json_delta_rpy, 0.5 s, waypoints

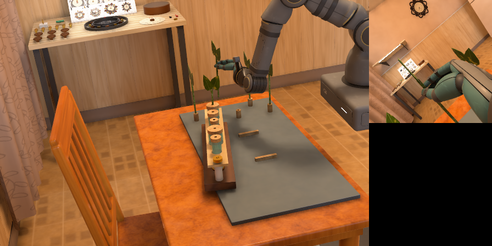R 488 -267 208, 80 -60 -3, -60 -80 1, 3, tips 12 33 104, 17 48 105, 3 48 105. Base. Camera 752 1483 845, -6 -90 -43, -99 12 -11

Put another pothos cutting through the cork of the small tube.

{"arm": {"position": {"x": -13.4, "y": 148.8, "z": 69.5}, "rotation": {"roll": 0.3, "pitch": 0.3, "yaw": 10.3}, "grip": 0.00, "thumb": {"thumb_x": 1.0, "thumb_y": 3.8, "thumb_z": -1.3}, "index": {"index_x": -0.1, "index_y": -2.2, "index_z": -0.7}, "middle": {"middle_x": 0.1, "middle_y": -1.4, "middle_z": -0.4}}, "base": {"forward": 0.2, "left": 0.1, "turn_left": 0.0}}
